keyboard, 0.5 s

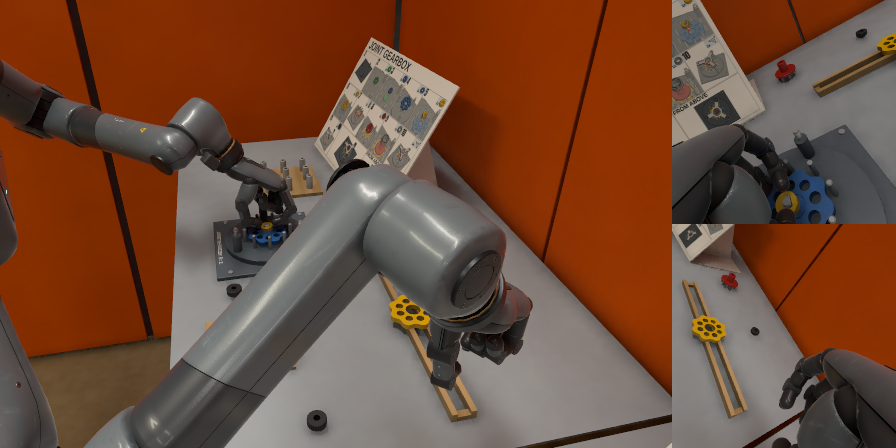R 127 397 388, 0 100 0, 68 0 73, 15, tips 17 24 108, 26 68 109, 6 44 75, -13 40 67. L -125 521 851, 2 99 -16, -93 -4 -35, 7, tips 18 -29 108, 25 -60 108, 6 -45 63, -14 -43 57. Base. Camera 559, 0 52 85, 100 0 0

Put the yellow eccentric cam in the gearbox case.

L> thumb -1 6 2 index 0 -6 3
